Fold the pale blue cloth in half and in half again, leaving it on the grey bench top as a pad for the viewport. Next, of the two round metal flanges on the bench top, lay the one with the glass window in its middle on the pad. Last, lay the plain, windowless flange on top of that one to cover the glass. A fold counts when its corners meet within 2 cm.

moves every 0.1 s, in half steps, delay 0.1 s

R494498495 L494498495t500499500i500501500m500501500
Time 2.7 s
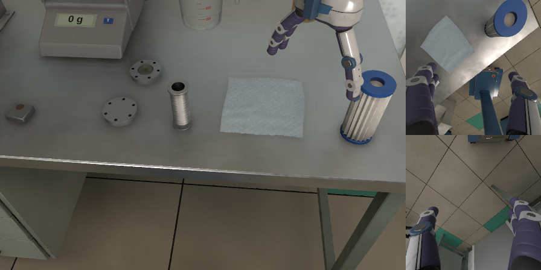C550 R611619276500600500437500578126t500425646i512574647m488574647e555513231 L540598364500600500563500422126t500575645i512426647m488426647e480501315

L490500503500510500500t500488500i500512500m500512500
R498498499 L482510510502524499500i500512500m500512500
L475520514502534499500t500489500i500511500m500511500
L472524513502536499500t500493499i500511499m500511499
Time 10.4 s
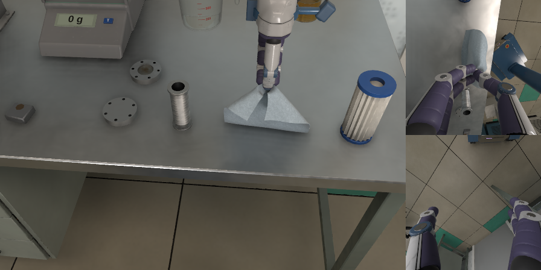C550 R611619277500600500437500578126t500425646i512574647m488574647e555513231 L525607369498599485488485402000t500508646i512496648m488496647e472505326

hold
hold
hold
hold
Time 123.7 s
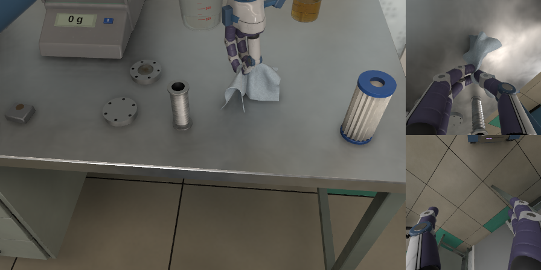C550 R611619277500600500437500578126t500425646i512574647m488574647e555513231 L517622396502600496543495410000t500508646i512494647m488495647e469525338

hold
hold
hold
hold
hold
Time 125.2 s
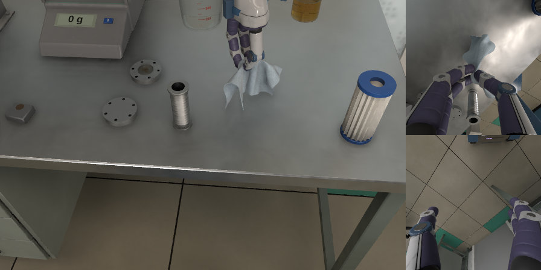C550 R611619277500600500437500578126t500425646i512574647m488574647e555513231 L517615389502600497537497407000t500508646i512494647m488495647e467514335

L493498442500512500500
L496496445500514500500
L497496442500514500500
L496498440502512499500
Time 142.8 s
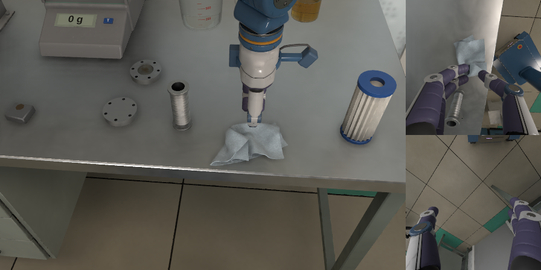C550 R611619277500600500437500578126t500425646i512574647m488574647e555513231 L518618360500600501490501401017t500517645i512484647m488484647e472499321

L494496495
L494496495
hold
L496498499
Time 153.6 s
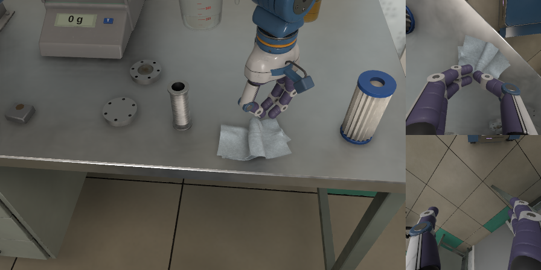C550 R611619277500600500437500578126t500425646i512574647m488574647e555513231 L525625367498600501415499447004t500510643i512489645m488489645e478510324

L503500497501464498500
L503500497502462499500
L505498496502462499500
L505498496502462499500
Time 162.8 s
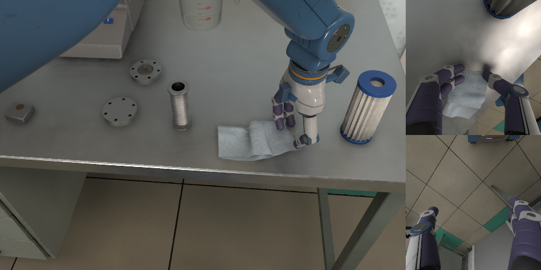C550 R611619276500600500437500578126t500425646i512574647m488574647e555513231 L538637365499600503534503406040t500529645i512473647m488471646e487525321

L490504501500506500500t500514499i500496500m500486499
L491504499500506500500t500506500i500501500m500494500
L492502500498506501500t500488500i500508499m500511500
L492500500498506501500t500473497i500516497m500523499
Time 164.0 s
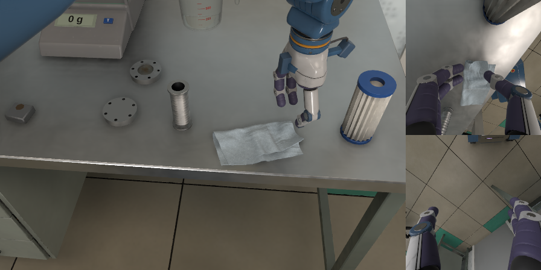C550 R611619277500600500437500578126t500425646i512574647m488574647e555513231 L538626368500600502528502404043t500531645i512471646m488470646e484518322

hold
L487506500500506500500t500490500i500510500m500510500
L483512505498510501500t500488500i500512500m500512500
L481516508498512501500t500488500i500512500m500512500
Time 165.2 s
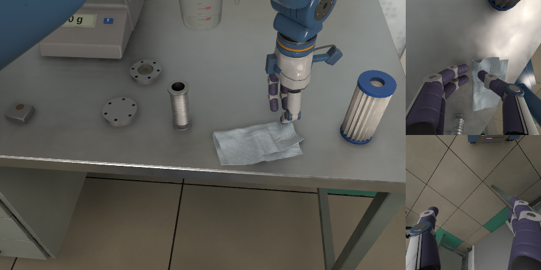C550 R611619277500600500437500578126t500425646i512574647m488574647e555513231 L534631373500600500513500401012t500514644i512485645m488485646e482523326

L485510486484498501500t500504502i500499501m500498501
L483520478470498499500t500503501
L484520476475500499500
L485518471i500498501
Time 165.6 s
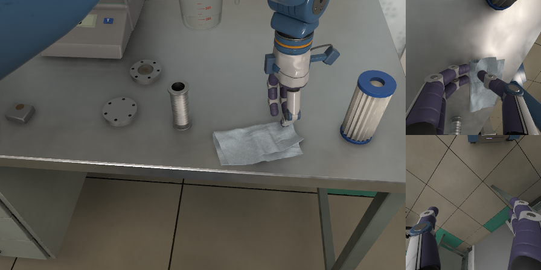C550 R611619277500600500437500578126t500425646i512574647m488574647e555513231 L534633372501599489514489402015t500517645i512485646m488485646e482527328

L486516467494500502500
L486514467498500501500
L489512470505500503500
L493510477511498503500
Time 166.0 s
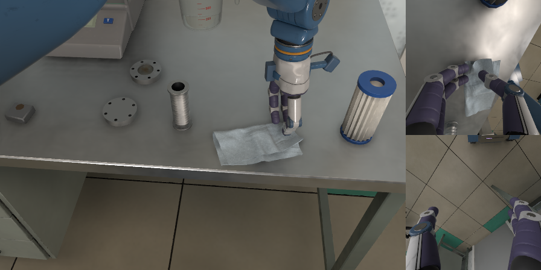C550 R611619277500600500437500578126t500425646i512574647m488574647e555513231 L535635368502599487514487402017t500518645i512484647m488484646e482528328

L494510479513498502500
L497506482515500502500
L497506484513500502500
L496508487511500501500
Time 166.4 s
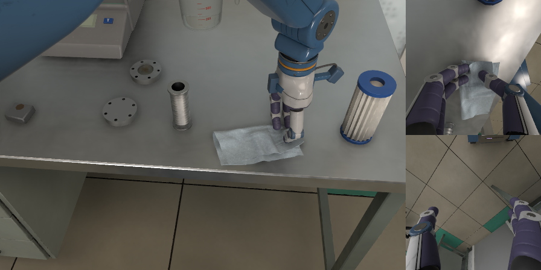C550 R611619277500600500437500578126t500425646i512574647m488574647e555513231 L535637366501600498514497401017t500518645i512484647m488484646e484524324

L495504491506500500500
hold
hold
L497504489t500507500i500493500m500493500
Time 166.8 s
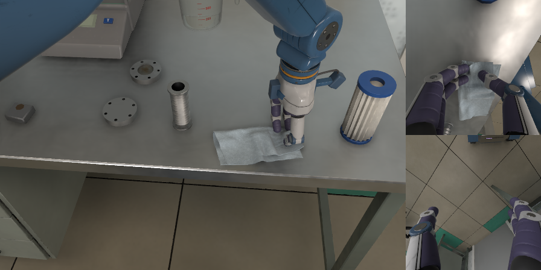C550 R611619277500600500437500578126t500425646i512574647m488574647e555513231 L535637365501600501515501401016t500517645i512484646m488484646e485523322

L497504482t500518500i500482500m500482500
L498504480t500520500i500480500m500480500
L497500484t500519500i500482500m500482500
L497486489t500515501i500486500m500486500
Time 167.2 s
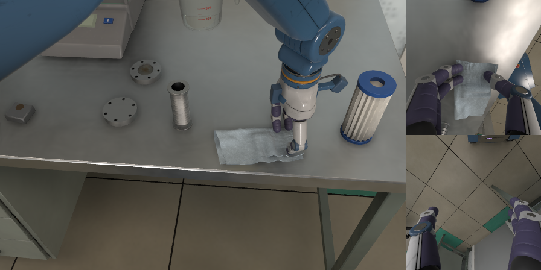C550 R611619276500600500437500578126t500425646i512574647m488574647e555513231 L536637362500600501515501401043t500530644i512470646m488470646e486522321

L498466492t500506501i500496500m500497500
L499440496t500488499i500510499m500509499
L494430495t500496501i500504501m500504501
L494450495t500495501i500504501m500504501
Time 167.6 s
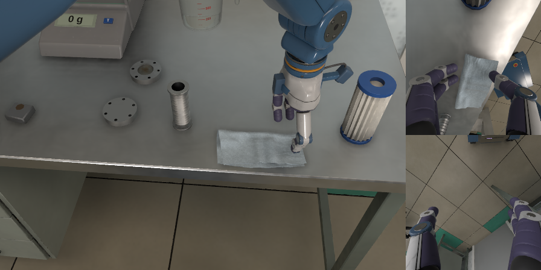C550 R611619277500600500437500578126t500425646i512574647m488574647e555513231 L536629361501600501515501401050t500534645i512467646m488467646e485516320

Lt500492499i500506500m500506500
L498498499t500481495i500514497m500514497
Lt500501500i500501500m500501500
L495498497500504500500t500502501i500499501m500499501
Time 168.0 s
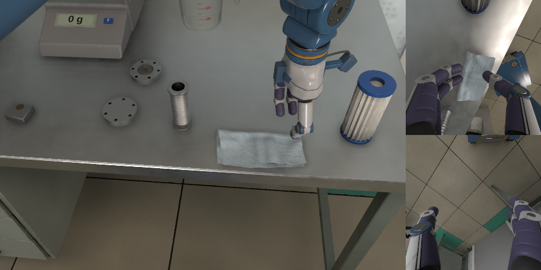C550 R611619277500600500437500578126t500425646i512574647m488574647e555513231 L536625361500600501515501401030t500522643i512475645m488475645e484512319

L488498495500528500500i500498501m500498501
L483498493500554500500
L479500494500566500500m500501500
L477502494500568500500i500501500
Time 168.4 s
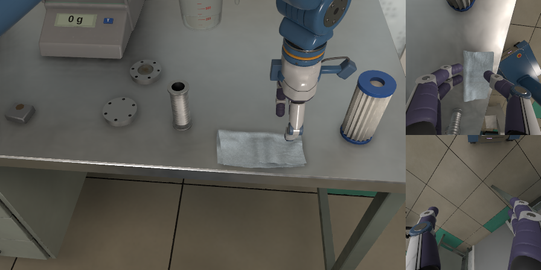C550 R611619277500600500437500578126t500425646i512574647m488574647e555513231 L534625361500600501489501401037t500527645i512473646m488473646e483511319

L479502494500568500500
L479502494500568500500
L479502494500568500500
L479502494500568500500
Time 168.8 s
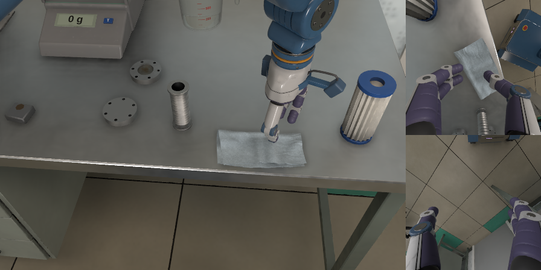C550 R611619277500600500437500578126t500425646i512574647m488574647e555513231 L530626360501600501443501418037t500527645i512474646m488473646e482509319

L479500492500566500500
L479500494500566500500
L479502494501568502500
L479502494501568502500
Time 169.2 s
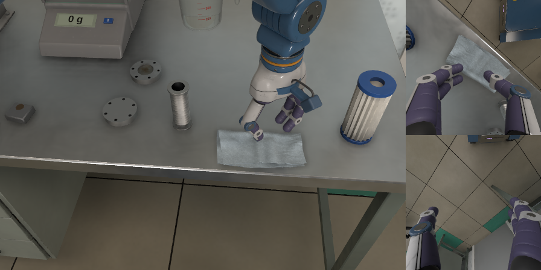C550 R611619277500600500437500578126t500425646i512574647m488574647e555513231 L526627359501600500410501456037t500527645i512474646m488473646e480508320

L477502494500568500500
L480500496500564500500
L486500496500540500500
hold
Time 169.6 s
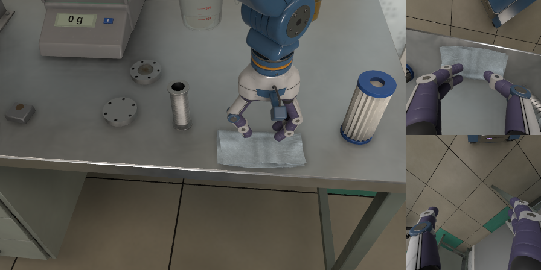C550 R611619277500600500437500578126t500425646i512574647m488574647e555513231 L523628358500600500400500501037t500527645i512474646m488473646e478506321

hold
hold
L495524497
L494546495
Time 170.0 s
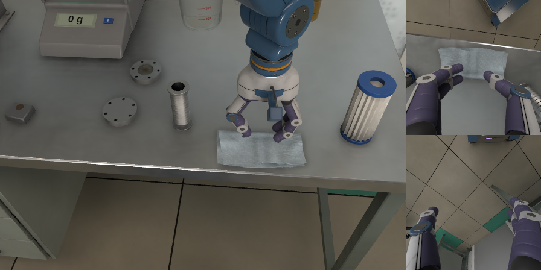C550 R611619277500600500437500578126t500425646i512574647m488574647e555513231 L523628358501600500400501503037t500527645i512474646m488473646e478506321

L495542497
L496524499
L495514497
L497512497
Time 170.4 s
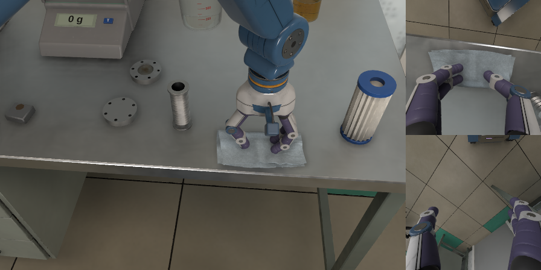C550 R611619277500600500437500578126t500425646i512574647m488574647e555513231 L523636358500600500400500503037t500527645i512474646m488473646e480512323

hold
L495502497
hold
Li500499501
Lt500496501i500504501m500504501
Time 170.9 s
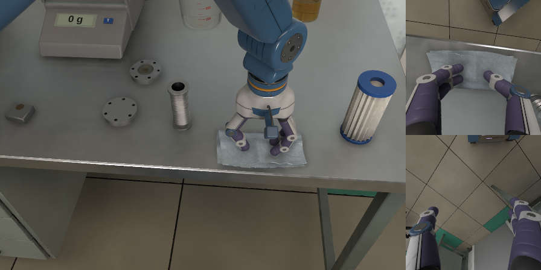C550 R611619277500600500437500578126t500425646i512574647m488574647e555513231 L523638358501600500400501503036t500527645i512474646m488474646e481513323

hold
L496504499t500495500i500505500m500504500
Lt500494500i500505500m500505500
Lt500494500i500505500m500505500
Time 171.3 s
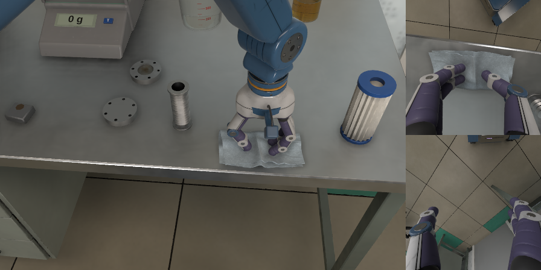C550 R611619276500600500437500578126t500425646i512574647m488574647e555513231 L523637358501600500400501503028t500523646i512478647m488477646e481513323

Lt500495500i500505500
L495504497t500495500i500505500m500504500
Lt500495500i500505500m500504500
Lt500495500i500504500m500504500
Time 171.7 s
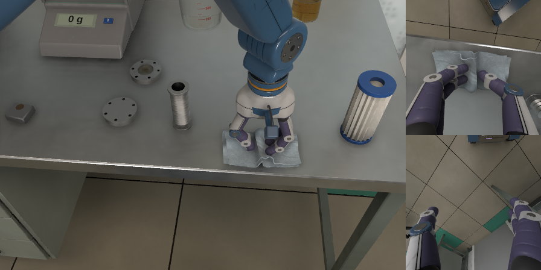C550 R611619276500600500437500578126t500425646i512574647m488574647e555513231 L523637358501600500400501503016t500516645i512484646m488483646e481513323

Lt500496500i500504500m500504500
Lt500496500i500504500m500504500
Lt500496501i500504501
Lt500496501i500504501m500503501
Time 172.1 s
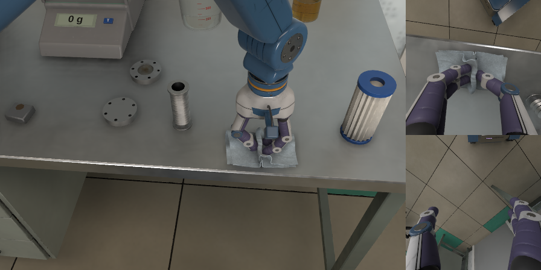C550 R611619277500600500437500578126t500425646i512574647m488574647e555513231 L523638358501600500400501503005t500511645i512489646m488488646e481513323

Lt500496501i500504501m500503501
Lt500495500i500505500m500504500
Li500506500m500505500
Lt500499499i500502499m500506500
hold
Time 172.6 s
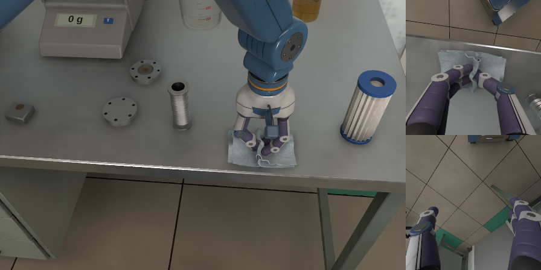C550 R611619276500600500437500578126t500425646i512574647m488574647e555513231 L523637358501600500400501503000t500508647i512491648m488490647e481513323

Lm500507499
Lt500495498i500504498m500503498
Lt500491497i500507498m500505498
hold
Lm500505498
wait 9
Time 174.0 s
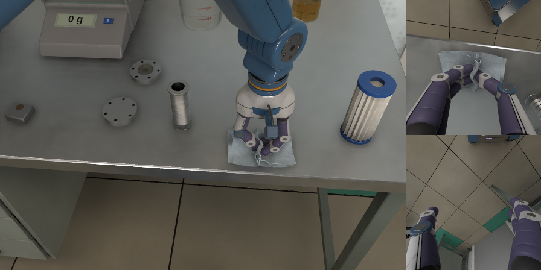C550 R611619276500600500437500578126t500425646i512574647m488574647e555513231 L523637358501600500400501503000t500508646i512492647m488492647e481513323

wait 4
L495488497
L495472497
L498458499500498500500
L496454495500494500500
L496448493500486500500
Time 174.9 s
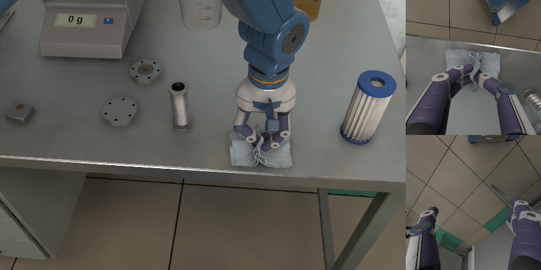C550 R611619277500600500437500578126t500425646i512574647m488574647e555513231 L523633358501600500400501502000t500508646i512492647m488492647e479509322

L495446489501476502500
L495448483501468502500
L493460477500464500500
L494472475500462500500
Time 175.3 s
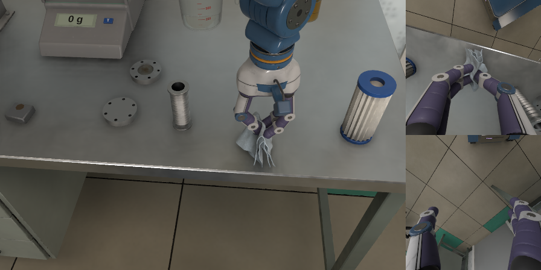C550 R611619277500600500437500578126t500425646i512574647m488574647e555513231 L522622356500600500401500487000t500508646i512492647m488492647e477501319

L492484475500462500500
L491492471500464500500
L493496471500464500500
L493498469498462501500
